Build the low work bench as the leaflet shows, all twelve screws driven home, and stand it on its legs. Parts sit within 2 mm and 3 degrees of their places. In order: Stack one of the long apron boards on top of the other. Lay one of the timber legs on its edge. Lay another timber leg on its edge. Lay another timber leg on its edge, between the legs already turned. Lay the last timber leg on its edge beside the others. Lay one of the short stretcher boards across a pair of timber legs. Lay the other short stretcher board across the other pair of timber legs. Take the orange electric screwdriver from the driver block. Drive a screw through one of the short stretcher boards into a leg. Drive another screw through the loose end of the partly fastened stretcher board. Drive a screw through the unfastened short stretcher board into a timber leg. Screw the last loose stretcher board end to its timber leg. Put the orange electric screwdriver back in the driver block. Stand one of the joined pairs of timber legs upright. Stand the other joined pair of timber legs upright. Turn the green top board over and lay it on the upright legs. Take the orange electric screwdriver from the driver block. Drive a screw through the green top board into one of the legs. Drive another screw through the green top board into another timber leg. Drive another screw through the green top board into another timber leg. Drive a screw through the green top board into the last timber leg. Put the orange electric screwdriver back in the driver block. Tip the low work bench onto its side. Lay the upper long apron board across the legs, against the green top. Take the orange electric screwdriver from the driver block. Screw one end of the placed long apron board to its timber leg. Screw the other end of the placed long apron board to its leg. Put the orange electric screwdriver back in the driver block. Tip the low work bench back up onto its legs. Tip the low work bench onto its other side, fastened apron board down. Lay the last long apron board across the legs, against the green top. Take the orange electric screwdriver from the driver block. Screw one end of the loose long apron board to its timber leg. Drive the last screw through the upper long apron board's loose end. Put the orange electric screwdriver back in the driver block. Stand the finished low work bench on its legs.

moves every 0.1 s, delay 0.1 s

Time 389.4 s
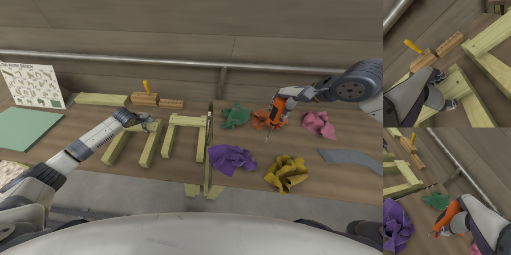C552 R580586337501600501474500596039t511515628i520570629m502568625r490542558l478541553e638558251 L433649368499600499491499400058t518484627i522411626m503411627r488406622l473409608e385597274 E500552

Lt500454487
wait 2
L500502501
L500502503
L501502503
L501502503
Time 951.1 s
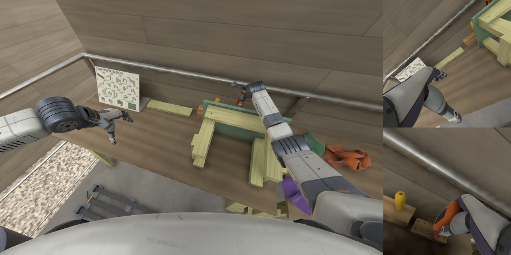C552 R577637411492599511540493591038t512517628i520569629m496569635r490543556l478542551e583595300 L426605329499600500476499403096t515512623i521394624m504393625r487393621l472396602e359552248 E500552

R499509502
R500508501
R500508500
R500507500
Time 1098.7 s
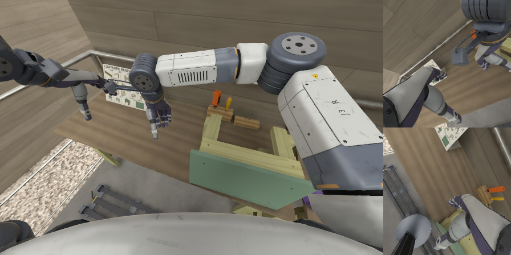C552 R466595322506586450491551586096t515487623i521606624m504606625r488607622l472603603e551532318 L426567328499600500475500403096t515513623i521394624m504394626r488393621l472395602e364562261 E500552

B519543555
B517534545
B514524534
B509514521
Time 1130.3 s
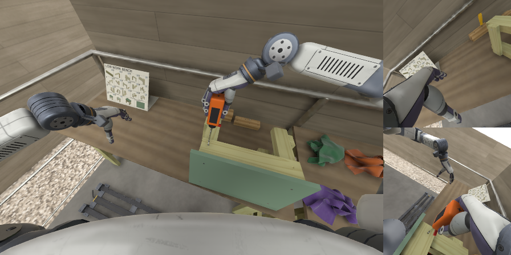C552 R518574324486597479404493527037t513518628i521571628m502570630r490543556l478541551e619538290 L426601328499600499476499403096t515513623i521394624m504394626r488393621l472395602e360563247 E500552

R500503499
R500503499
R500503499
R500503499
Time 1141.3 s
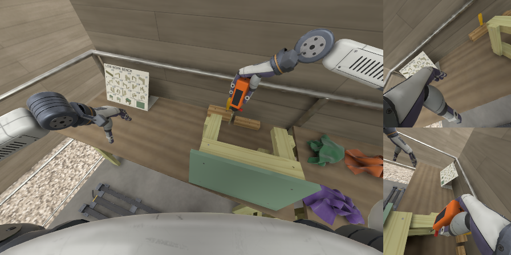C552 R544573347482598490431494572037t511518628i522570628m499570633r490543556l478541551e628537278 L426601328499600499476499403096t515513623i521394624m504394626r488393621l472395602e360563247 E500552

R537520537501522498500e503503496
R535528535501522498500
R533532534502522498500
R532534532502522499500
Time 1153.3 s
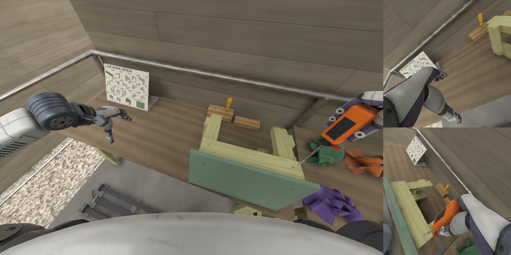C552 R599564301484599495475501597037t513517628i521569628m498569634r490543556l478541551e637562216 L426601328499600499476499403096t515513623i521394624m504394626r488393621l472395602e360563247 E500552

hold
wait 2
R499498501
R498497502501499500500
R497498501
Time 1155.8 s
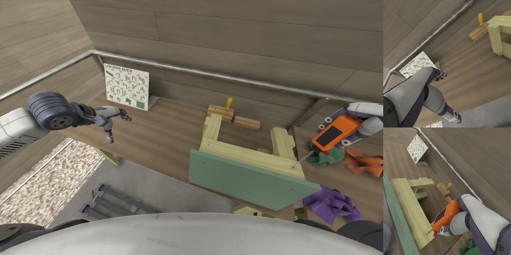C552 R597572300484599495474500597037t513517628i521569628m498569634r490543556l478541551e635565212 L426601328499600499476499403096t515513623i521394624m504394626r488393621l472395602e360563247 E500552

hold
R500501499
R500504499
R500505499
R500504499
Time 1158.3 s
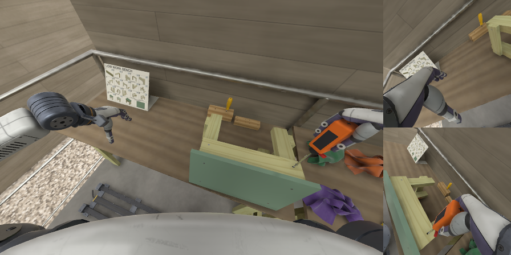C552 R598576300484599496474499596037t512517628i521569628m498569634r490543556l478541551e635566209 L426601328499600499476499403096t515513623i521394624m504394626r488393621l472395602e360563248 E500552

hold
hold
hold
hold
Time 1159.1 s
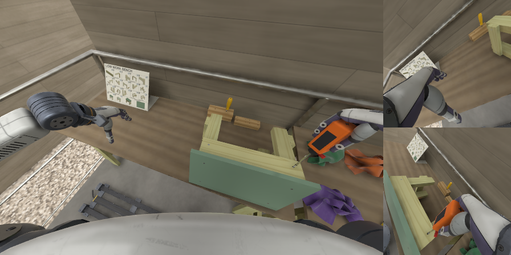C552 R597577300484599496474500597037t512517628i521569628m498569634r490543556l478541551e635566209 L426601328499600499476499403096t515513623i521394624m504394626r488393621l472395602e360563248 E500552

hold
R501509499
hold
R502509499
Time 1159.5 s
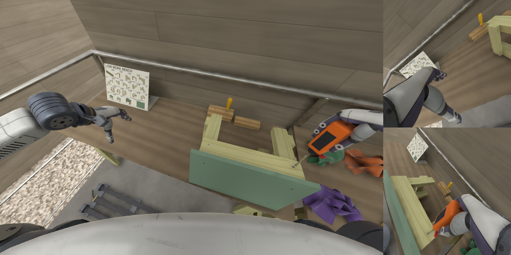C552 R597577300484599496474500597037t512517628i521569628m498569634r490543556l478541551e635566209 L426601328499600499476499403096t515513623i521394624m504394626r488393621l472395602e360563248 E500552

R501510500
R501510500
R501510500
Re498506496
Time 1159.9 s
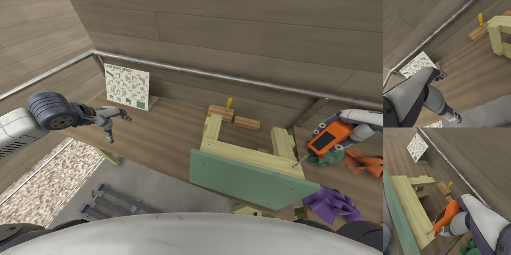C552 R597577300484599496474500597037t511517628i522569628m498569634r490543556l478541551e635566209 L426601328499600500476499403096t515513623i521394624m504394626r488393621l472395602e360563248 E500552

R501511499
R501511499
R501511499
R501512499
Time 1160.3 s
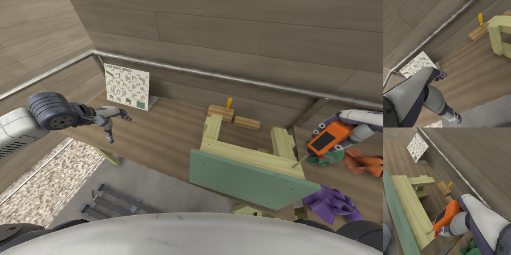C552 R597578300484599496474500597037t511517628i522569628m498569634r490543556l478541551e635567209 L426601328499600499476499403096t515513623i521394624m504394626r488393621l472395602e360563248 E500552

hold
R501512500
R501512500
R502513499
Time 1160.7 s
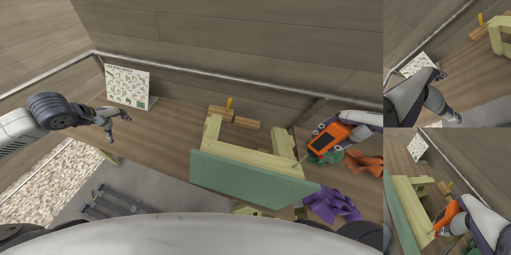C552 R597578300484599496474500596037t511517628i522569628m498569634r490543556l478541551e635567209 L426601328499600500476499403096t515513623i521394624m504394626r488393621l472395602e360563248 E500552

hold
hold
R501513500
hold
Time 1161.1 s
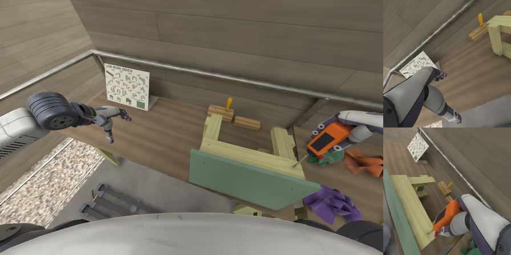C552 R598578300484599496474500596037t511517628i522569628m498569634r490543556l478541551e635567209 L426601328499600500476499403096t515513623i521394624m504394626r488393621l472395602e360563248 E500552

R501513499
R501514499
R502514499
R502514499
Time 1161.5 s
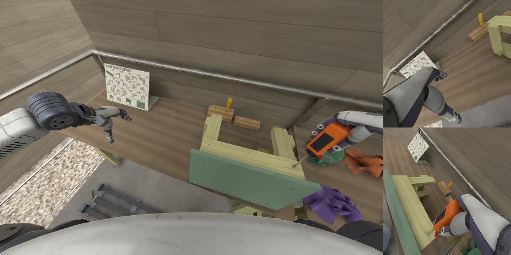C552 R597579300484599496473500596037t511517628i522569628m498569634r490543556l478541551e635567209 L426601328499600500476499403096t515513623i521394624m504394626r488393621l472395602e360563248 E500552

R502514499
R502514499
R501515499
R501515498
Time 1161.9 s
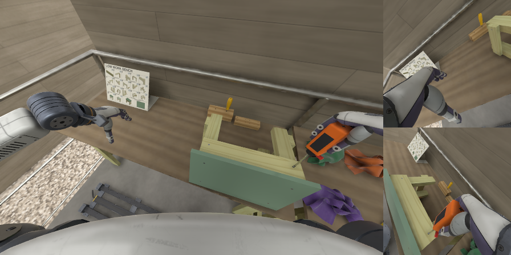C552 R597579300484599496473500596037t511517628i522569628m498569634r490543556l478541551e635567208 L426601328499600500476499403096t515513623i521394624m504394626r488393621l472395602e361563248 E500552

hold
R502515498
R502516499
hold
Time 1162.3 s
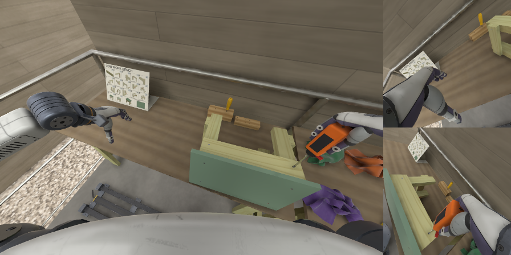C552 R597580300484599496473499596037t510517627i522569628m498569634r490543556l478541551e634567208 L426601328499600500476499403096t515513623i521394624m504394626r488393621l472395602e361563248 E500552

R502516499
R502516499
hold
hold
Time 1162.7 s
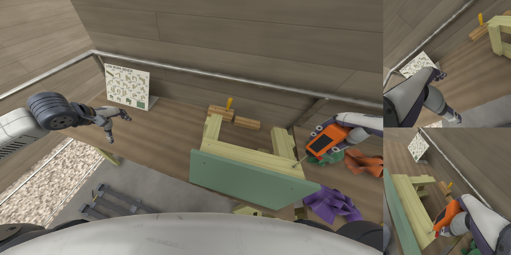C552 R597580300484599496473499596037t510517627i522568628m498569634r490543556l478541551e634567208 L426601328499600500476499403096t515513623i521394624m504394626r488393621l472395602e361563248 E500552

R502516499
hold
R503516499
R503516499
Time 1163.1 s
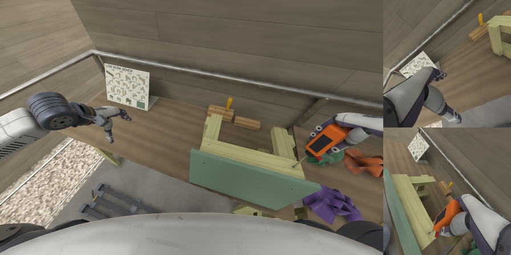C552 R597580300484599496473499596037t510517627i522568628m498569634r490543556l478541551e634567208 L426601328499600500476499403096t515513623i521394624m504394626r488393621l472395602e361563248 E500552

hold
R502517499
hold
R502517498
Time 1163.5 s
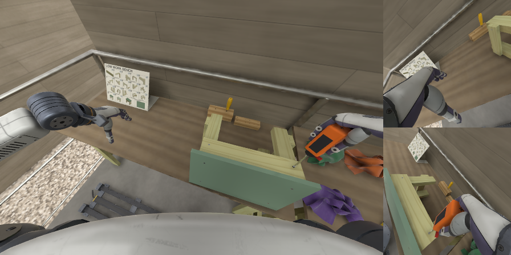C552 R597581300484599496473499596037t510517627i522568628m498569634r490543556l478541551e634567207 L426601328499600500476499403096t515513623i521394624m504394626r488393621l472395602e361563248 E500552

R502518498
hold
R503519499
hold
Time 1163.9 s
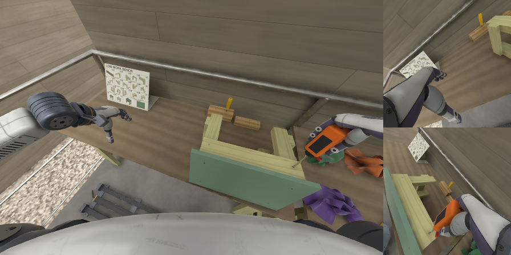C552 R597581300484599497473499596037t510517627i522568628m498570634r490543556l478541551e634567207 L426601328499600500476499403096t515513623i521394624m504394626r488393621l472395602e361563248 E500552

R503519499
R502520499
R503520499
hold
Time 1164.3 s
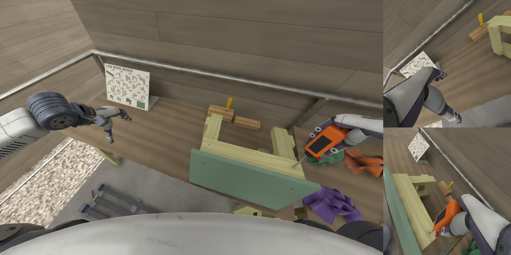C552 R597581300484599497473499596037t510517627i522568628m498570634r490543556l478541551e634567207 L426601328499600500476499403096t515513623i521394624m504394626r488393621l472395602e361563248 E500552

R503520499
R503520499
R503520498
hold
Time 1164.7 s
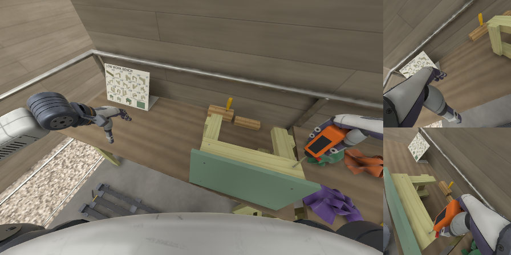C552 R597582300484599497473499596037t509517627i522568628m498570634r490543556l478541551e634567207 L426601328499600500476499403096t515513623i521394624m504394626r488393621l472395602e361563248 E500552

hold
hold
hold
hold
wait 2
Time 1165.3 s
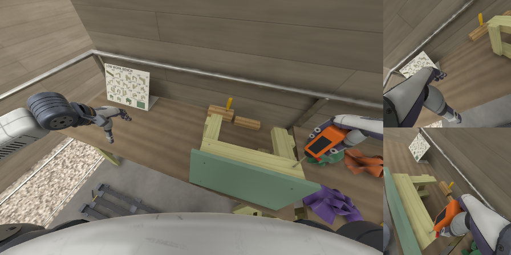C552 R597582300484599497472499596037t509517627i522568628m498570634r490543556l478541551e634568207 L426601328499600500476499403096t515513623i521394624m504394626r488393621l472395602e361563248 E500552

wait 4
R503514500
R503509500
R503505500e498504499
R503500500
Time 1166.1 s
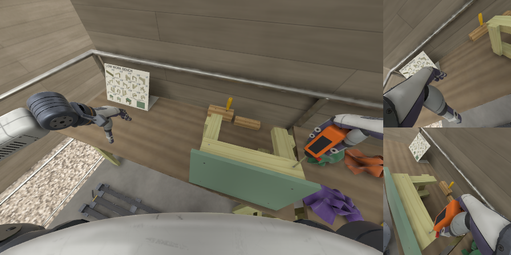C552 R597581300484599496472500596037t509517627i522568628m498570634r490543556l478541551e634567207 L426601328499600499476499403096t515513623i521394624m504394626r488393621l472395602e360563248 E500552

R502497500
R501494500
R501490502
R502487505500502500500
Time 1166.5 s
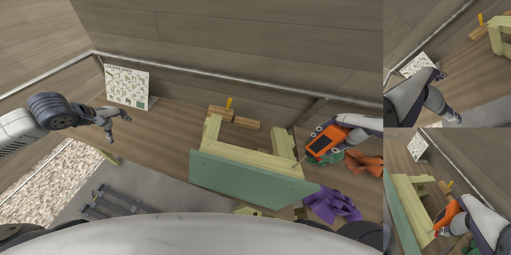C552 R597580300484599496474500597038t511517628i521569628m498570634r490543556l478541551e633568207 L426601328499600499476499403096t515513623i521394624m504394626r488393621l472395602e360563247 E500552

R505483512501502501500m502487498
R508480519503501500500
R511480528505500500500
R512482534505500499500e509487525
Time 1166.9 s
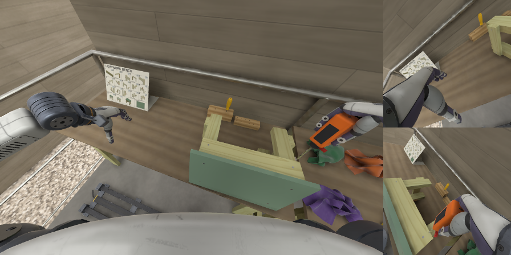C552 R600573305483599499476497597037t512517628i521569628m497569635r490543556l478541551e636565212 L426601328499600499476499403096t515513623i521394624m504394626r488393621l472395602e360563247 E500552

R512485535505500499500
R510487531505500498500
R508491523504500498500
R506495514503500499500
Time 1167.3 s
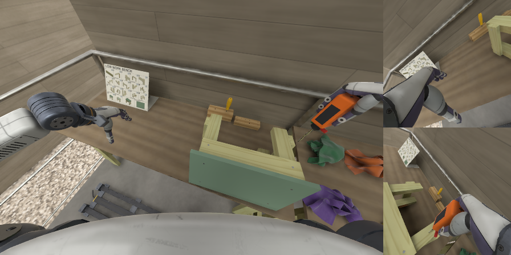C552 R604568319485599505475491597037t512517628i521569628m497569635r490543556l478541551e639559221 L426601328499600499476499403096t515513623i521394624m504394626r488393621l472395602e360563247 E500552

R503497506
hold
R500499500
hold
hold
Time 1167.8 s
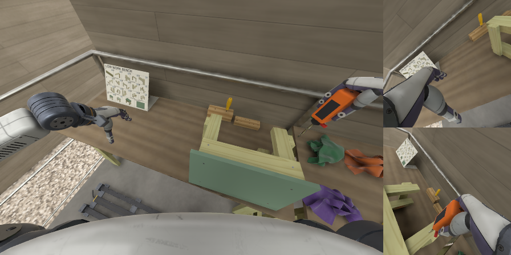C552 R606567322485599507475490596037t512516628i521569628m497569635r490543556l478541551e639557224 L426601328499600499476499403096t515513623i521394624m504394626r488393621l472395602e360563247 E500552

hold
B500501501
B501503511
B503507527
B504512545
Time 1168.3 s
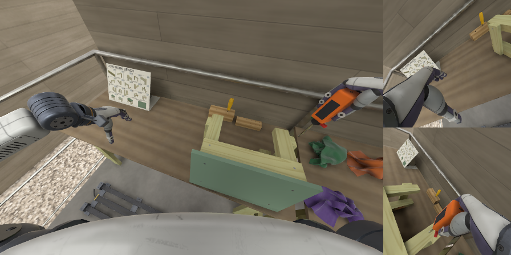C552 R605567322485599507476489596037t512516628i521569628m497569635r490543556l478541551e639557223 L426601328499600499476499403096t515513623i521394624m504394626r488393621l472395602e360563249 E500552

B506516557
B508517562
B508515558
B506512547
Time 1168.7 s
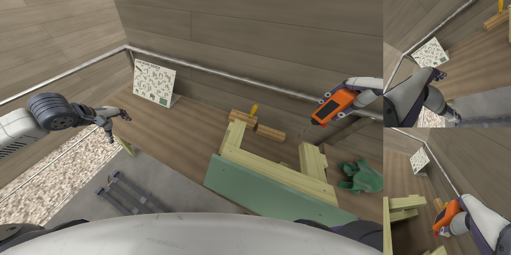C552 R606567322485599507475490596037t512516628i521569628m497569635r490543556l478541551e641557220 L426601328499600499476499403096t515513623i521394624m504394626r488393621l472395602e362563250 E500552

R503500498501500500500 B504507529
hold
hold
hold
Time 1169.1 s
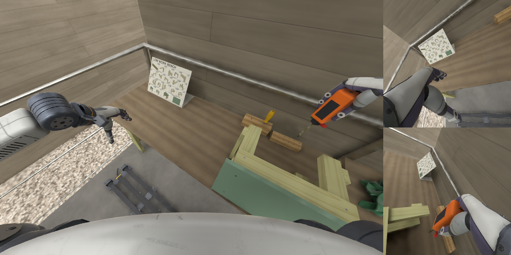C552 R606567322486599507475489596037t512516628i521569628m497569635r490543556l478541551e640557224 L426601328499600499476499403096t515513623i521394624m504394626r488393621l472395602e360563247 E500552

hold
R498498500
hold
hold
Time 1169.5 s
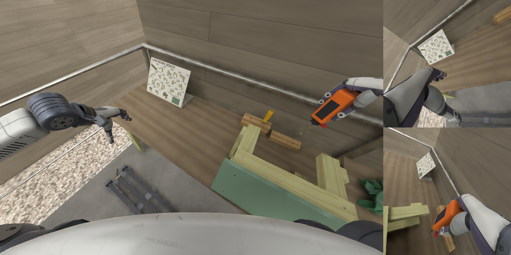C552 R606567322485599507475489596037t512516628i521569628m497569635r490543556l478541551e639557224 L426601328499600499476499403096t515513623i521394624m504394626r488393621l472395602e360563247 E500552

hold
R501502506500502500500
R500504515500504500500
R500507528500508500500
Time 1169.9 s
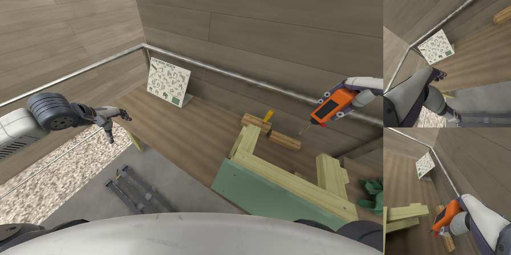C552 R606568323486599508477489597037t512516628i521569628m497569635r490543556l478541551e639557224 L426601328499600499476499403096t515513623i521394624m504394626r488393621l472395602e359563247 E500552

R501509539500512500500
R501513549500514500500
R500516554500515500500
R499517556500516500500
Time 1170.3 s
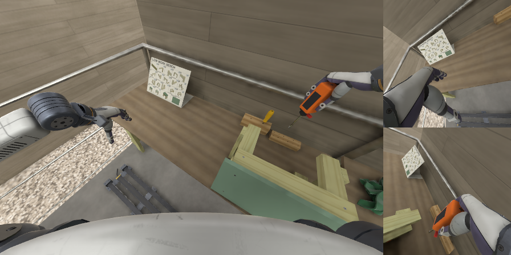C552 R606572340487599509493490599037t512516628i521569628m497569635r490543556l478541551e640551233 L426601328499600499476499403096t515513623i521394624m504394626r488393621l472395602e360563247 E500552

R499517556501517500500
R498518557501517499500e490479551
R497519558501516499500
R498517558501516499500
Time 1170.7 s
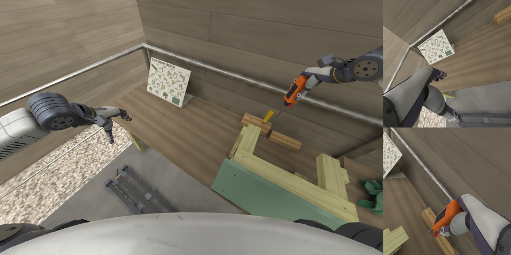C552 R606580363489599511515490598037t512516628i521569628m497569635r490543556l478541551e638542252 L426601328499600499476499403096t515513623i521394624m504394626r488393621l472395602e360563247 E500552

R500518557501516500500
R501518556501517500500e474491554
R501519554501517500500e470494553
R499521551501516499500
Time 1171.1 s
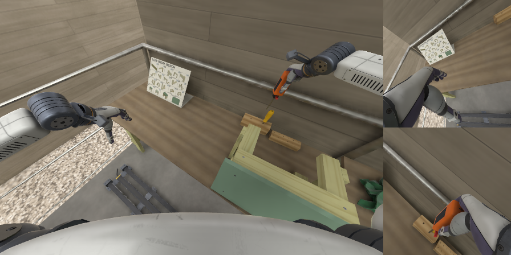C552 R606588386492599514536490593037t512516628i521569628m497569635r490543556l478541551e630537274 L426601328499600499476499403096t515513623i521394624m504394626r488393621l472395602e360563247 E500552

R498527546500516499500
R498536536501517499500
R499544526501517499500
R501551516501516499500e474521526
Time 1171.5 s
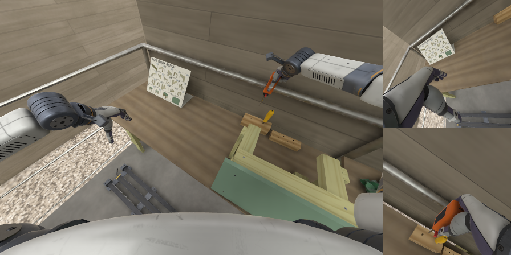C552 R605601403495599515556490582037t512516628i521569628m497569635r490543556l478541551e617539293 L426601328499600499476499403096t515513623i521394624m504394626r488393621l472395602e360563247 E500552

R501551509501515500500e476521523
R501544505501512500500
R501536503500508500500
R502523501500504499500
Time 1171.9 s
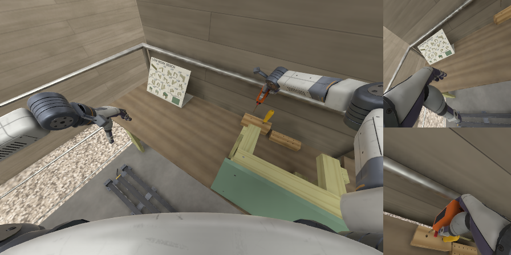C552 R606621407498599516570490571037t512516628i521569628m497569635r490543556l478541551e607548302 L426601328499600499476499403096t515513623i521394624m504394626r488393621l472395602e360563247 E500552

R502513500500502499500
hold
R500501499
hold
